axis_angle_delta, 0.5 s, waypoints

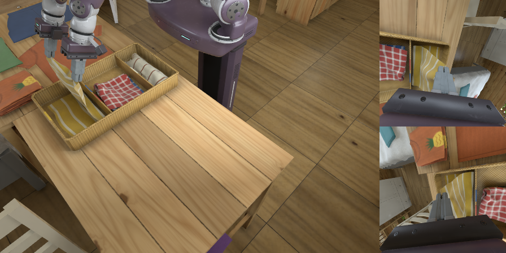R 563 -231 242, 45 -9 -89, -89 -2 -45, 3. L 561 -16 264, 46 0 -89, 89 0 46, 2. Base. Camera 736 705 831, -42 -44 -79, -72 69 -1

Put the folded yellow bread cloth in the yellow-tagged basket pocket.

right position: 12.0 0.0 -11.2; rotation: 0.06 -1.00 -0.02 5.0; gripper: 0.3
left position: 12.6 0.0 -11.4; rotation: 0.00 -1.00 0.03 5.1; gripper: 0.0
base: 0.0 0.0 0.0
